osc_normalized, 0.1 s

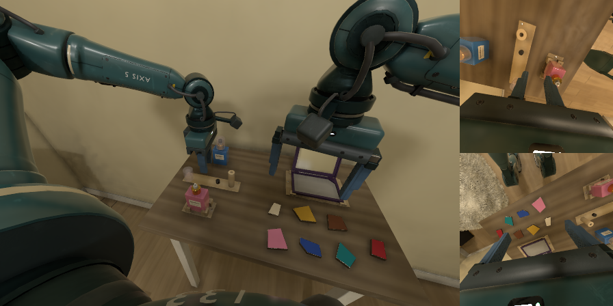R 352 14 1016, 0 0 -100, 0 100 0, 110. L 392 269 916, 0 0 -100, -96 -29 0, 33. Base. Camera 106 41 1228, 71 37 -60, 47 -88 0

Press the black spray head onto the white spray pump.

[0.000, 0.000, 0.000, 0.000, 0.000, 0.000, -1.00, 0.063, 0.001, -0.036, -0.001, 0.001, -0.004, 0.45, 0.000, 0.000, 0.000]
